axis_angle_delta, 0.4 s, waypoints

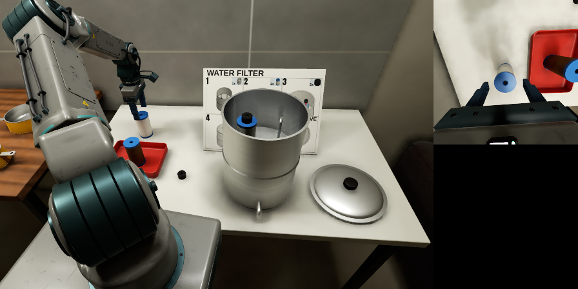R 625 284 121, 0 0 -100, -99 -13 0, 75. Base. Camera -96 -194 679, 71 18 -68, 21 -98 -4

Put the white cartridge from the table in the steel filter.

position: 0.1 -0.1 -4.8; rotation: -0.82 0.00 -0.57 0.1; gripper: 7.0
base: 0.0 0.0 0.0
